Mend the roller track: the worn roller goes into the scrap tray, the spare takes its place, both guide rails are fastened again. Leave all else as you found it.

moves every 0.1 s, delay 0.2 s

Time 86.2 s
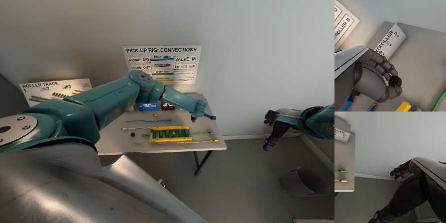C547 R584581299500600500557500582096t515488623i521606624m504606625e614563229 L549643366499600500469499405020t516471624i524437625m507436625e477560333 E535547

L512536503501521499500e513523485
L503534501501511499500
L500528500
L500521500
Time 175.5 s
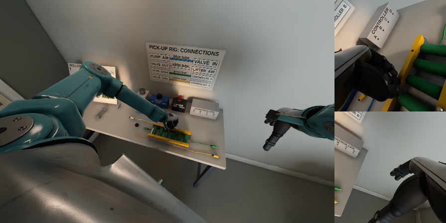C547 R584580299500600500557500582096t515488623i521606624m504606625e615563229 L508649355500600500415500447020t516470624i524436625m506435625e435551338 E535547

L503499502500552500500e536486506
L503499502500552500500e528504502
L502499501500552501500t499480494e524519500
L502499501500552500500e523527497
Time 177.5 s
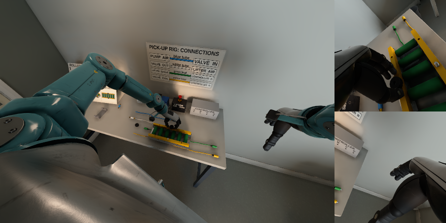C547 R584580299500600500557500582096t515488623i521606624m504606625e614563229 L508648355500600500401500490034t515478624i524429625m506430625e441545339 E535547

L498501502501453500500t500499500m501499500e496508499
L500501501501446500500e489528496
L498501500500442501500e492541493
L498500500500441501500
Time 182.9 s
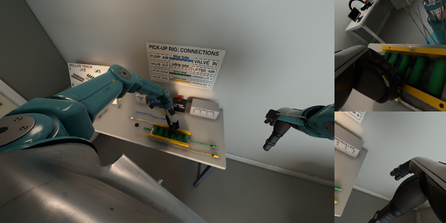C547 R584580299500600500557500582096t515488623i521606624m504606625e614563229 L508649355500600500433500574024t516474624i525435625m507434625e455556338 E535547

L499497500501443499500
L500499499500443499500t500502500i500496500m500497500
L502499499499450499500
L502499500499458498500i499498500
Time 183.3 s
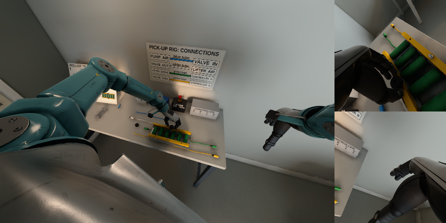C547 R585580299500600500557500582096t515488623i521606624m504606625e615563229 L508648355499600501400499508032t515477624i525431625m507430625e441548339 E535547

L500500500500462499500m500499500e504490501
L499500501501456500500e496506499
L498501500500448501500e491522497
L499501500500443501500e491538494
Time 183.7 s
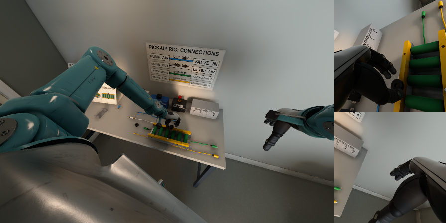C547 R584581299500600500557500582096t515488623i521606624m504606625e615563229 L509648355501600500421501438034t515478624i524429625m507429625e442544339 E535547

L498501500500441501500
L498500501500441500500
L501500501501441500500
L501500501501441500500
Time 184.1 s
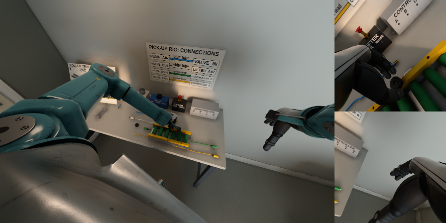C547 R584580299500600500557500582096t515488623i521606624m504606625e615563229 L508648355500600499486499401034t515478624i524429625m507429625e444558338 E535547

L501500500501441500500e540520493
L501501501501441500500
L502503501500442500500
L501503500500460500500
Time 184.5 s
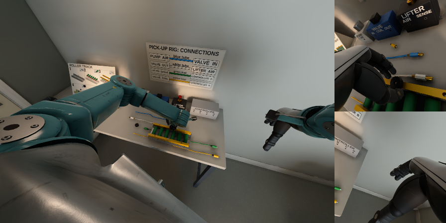C547 R584580299500600500557500582096t515488623i521606624m504606625e614563229 L508648355500600500567500426034t515478624i524429625m507429625e460567335 E535547

hold
L500500500
L500500500500500500500
hold
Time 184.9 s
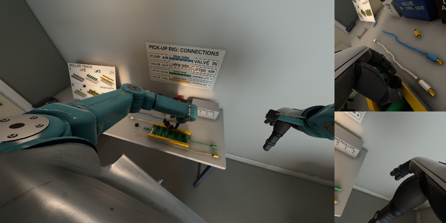C547 R584580299500600500557500582096t515488623i521606624m504606625e614563229 L508649355500600500589500453034t515478624i524429625m507429625e466571332 E535547

Lt500499500i500501500m500502500
Lt500495500i500505500m500505500
L500501501501501500500
L500501501501502500500t500496500i500505500m500505500
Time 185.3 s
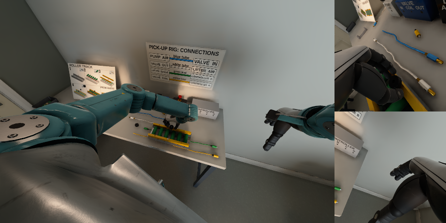C547 R584580299500600500557500582096t515488623i521606624m504606625e614563229 L508649355500600500589500454028t515475624i524432625m507432625e466571332 E535547

L500501500500502500500t500497500i500505500m500505500
L500500500500502500500t500497500i500505500m499500500
L501500500500502500500t500501500i500501500m500501500
Lt500494499i500502499m500504499
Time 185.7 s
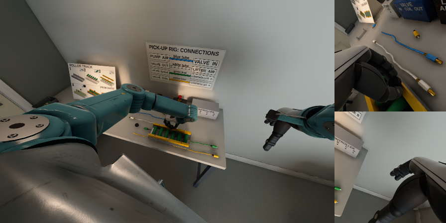C547 R584580299500600500557500582096t515488623i521606624m504606625e614563229 L508649355500600500587500451023t516473624i524436626m507435626e466571332 E535547

L500500499500503500500t500488497i499505498m500507498
L500500500500519500500i499506498e491492505
L500500500500538500500t500488497i499507498m499508497
L500500500500549500500t500487497i499507498
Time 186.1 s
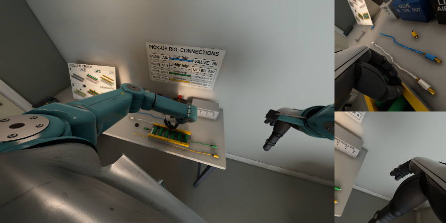C547 R584580299500600500557500582096t515488623i521606624m504606625e614563229 L508649355500600500581500441021t516471624i524436625m507435626e464569333 E535547

L500500500500552500500t501485496i499508498m500509497e469483509
L500500500500552500500t501483495i499508498
L500500500500551500500t501482494m500509496
L500500500499551500500e466482503
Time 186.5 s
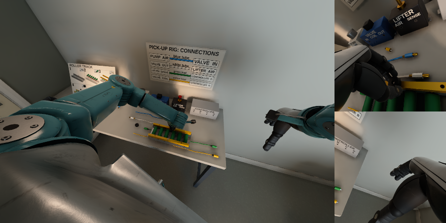C547 R584580299500600500557500582096t515488623i521606624m504606625e614563229 L508649355500600501518501402020t516471624i524437625m506436625e451563337 E535547

L500500501499551500500
L500500501500552500500
L500500501500552500500
L500500501500551499500
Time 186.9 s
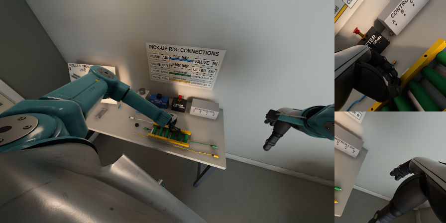C547 R584580299500600500557500582096t515488623i521606624m504606625e614563229 L508649355499600500444500417020t516471624i524437625m506436625e437555337 E535547

L501501501499551499500
L501500501499551500500
L502499502500551500500e536483507
L502499502500552500500e529503503
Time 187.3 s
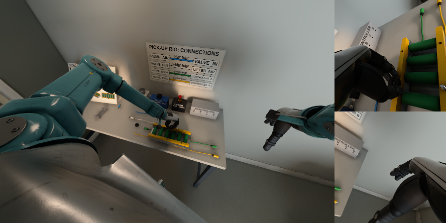C547 R584580299500600500557500582096t515488623i521606624m504606625e615563229 L508649355500600500402500480020t516471624i524438625m506436625e441546339 E535547

L502500501500552501500e523518500
L502500502500551501500e522528497
L502500502500550501500e526532494
L501500502500534500500
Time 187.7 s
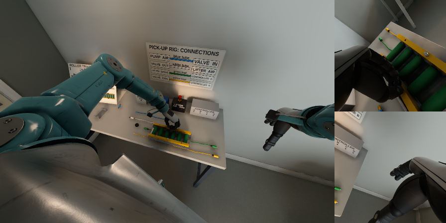C547 R584580299500600500557500582096t515488623i521606624m504606625e615563229 L508649355500600500416500554020t516472624i524438625m506437625e451551339 E535547

L502500501500513500500
L502500501t499484496m500507498
Lt499483495
Lt498487497i499505498m500506498
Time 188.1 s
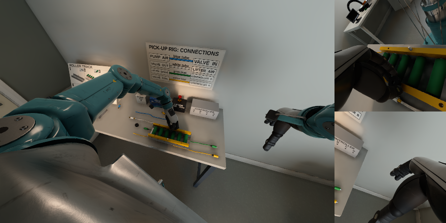C547 R584580299500600500557500582096t515488623i521606624m504606625e615563229 L507649355500600500437500577020t516471624i524437625m507436625e456557338 E535547

Li499506498
Lt499492498i499504499m500504499
L502500501500499500500t500498500i500501500m500501500
L502500501500498500500t500501500i500499500m500499500
L501499501500498500500i500499500m500498500
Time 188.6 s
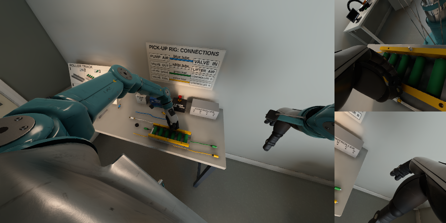C547 R584580299500600500557500582096t515488623i521606624m504606625e614563229 L508649355500600500436500577021t516472624i524437625m507436626e456557338 E535547

L501498501500489500500t500501500i500498500m500498500
L501498501500467500500t500502500i500498500m500497500e465491501
L500497500500449500500t499505500i500493500m500495500
L500497500500442499500i500494500
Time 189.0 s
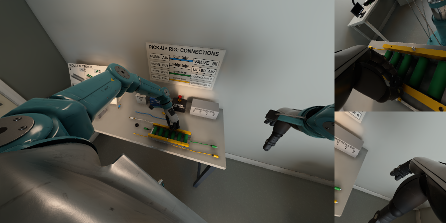C547 R584581299500600500557500582096t515488623i521606624m504606625e614563229 L508649355499600500420499560026t517475625i524434625m507433626e449555339 E535547

L501498499500445499500t499502500i500496500
L502499499500455499500m499499500
L501499500500463499500e506482502
L499500500500466499500
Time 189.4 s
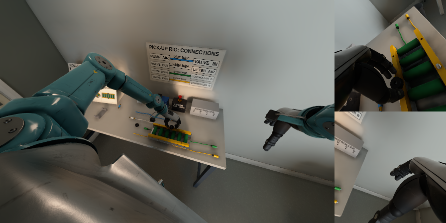C547 R584581299500600500557500582096t515488623i521606624m504606625e614563229 L508648355500600500402500481035t516478625i524429625m507429626e441545339 E535547

L498501501501460500500e500503500
L501501501501450500500e492522497
L500501500500444501500e489539494
L497500500499442501500e503540494
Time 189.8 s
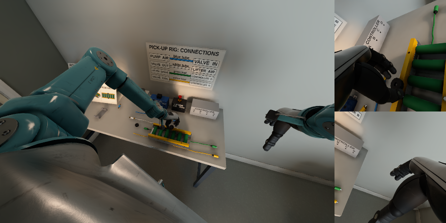C547 R584580299500600500557500582096t515488623i521606624m504606625e614563229 L509648355501600500427501432035t515478625i524429625m506429626e441547339 E535547

L498500500500441500500
L501500501501441500500
L501500501501441500500e541522495
L501500501501441500500
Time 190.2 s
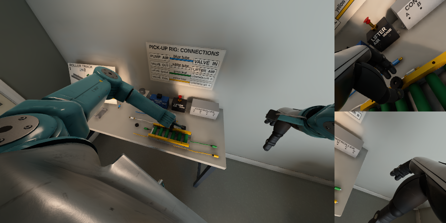C547 R584580299500600500557500582096t515488623i521606624m504606625e614563229 L508648355500600499516499401035t515478625i524429625m506429626e447561337 E535547

L501501501501441500500
L501503500500442500500e538518489
L501502500500458501500
L501500500501482501500
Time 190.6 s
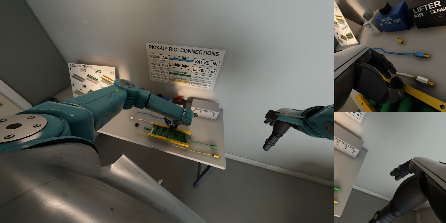C547 R584581299500600500557500582096t515488623i521606624m504606625e614563229 L508649355501600500580499440035t515478625i524429625m506429626e463569333 E535547

hold
hold
L500502501500501500500t500498500i500502500m500502500
L501503501500502500500t500494500i500505500m500506500
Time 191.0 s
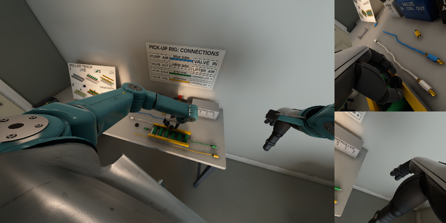C547 R584580299500600500557500582096t515488623i521606624m504606625e615563229 L508649355500600500589500454035t515478625i524429625m506429626e467570332 E535547

Li500505500
L500500500500502500500t500494500i500506500m500506500
Lt499495500i500506500m500501500
L500500500500502499500t499500500i500506500m500501499
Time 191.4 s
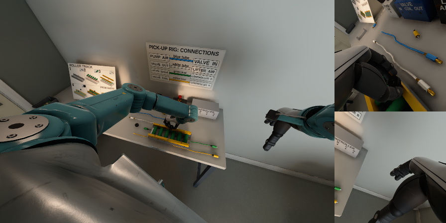C547 R584580299500600500557500582096t515488623i521606624m504606625e614563229 L508649355500600500588501452024t516473625i524434626m506434626e467570332 E535547

Lt500495498i499502499m500504498
L500500500500505500500t501489496i499504498m500508497
L500500500500523501500t501485496i499505498m500508497
L500500500500541500500t501487496
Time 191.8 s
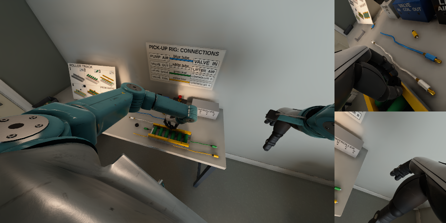C547 R584580299500600500557500582096t515488623i521606624m504606625e614563229 L508650355500600500585500448021t516471624i524436625m506435625e465570332 E535547

L500499500500550500500t501486496i499506498m500508497e470483510
L500499501500552500500t501484496i499507498
L500500501500552500500t500483495i498508498m500509497
L500499501500551500500t500482495e465481505
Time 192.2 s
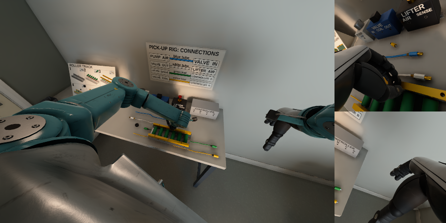C547 R584580299500600500557500582096t515488623i521606624m504606625e614563229 L508650355500600500533500406020t516471624i524437625m506436625e454564336 E535547

L500499501499551500500
L501500501499552500500e469481501
L500500501500552499500
L500500501500552499500e478487498
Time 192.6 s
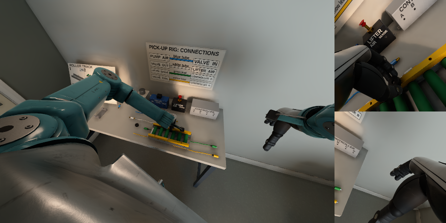C547 R584580299500600500557500582096t515488623i521606624m504606625e614563229 L508650355499600500458500409020t516471624i523437625m506436625e440557337 E535547

L501500501499552500500
L501500500499550499500
L501500501500543499500
L502499502500535499500
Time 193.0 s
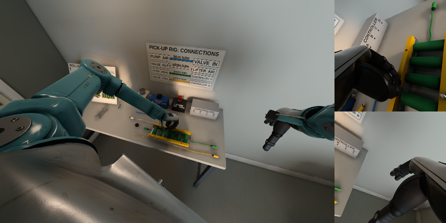C547 R585581299500600500557500582096t515488623i521606624m504606625e615563229 L508650355500600500407500464020t516471624i523437625m506436625e437549338 E535547

L502499502500532500500e523493503
L503499501500537500500e518505501
L503499501500545501500e519517500
L503499501500550501500e521526497
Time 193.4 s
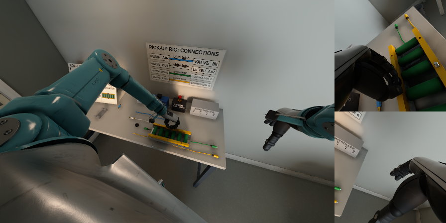C547 R584581299500600500557500582096t515488623i521606624m504606625e615563229 L508650355501600500402501518020t516471625i523437625m506437625e447546340 E535547

L502500501500550500500e526532495
L502500501500535500500t499481494e522525495
L502500501500515501500
hold
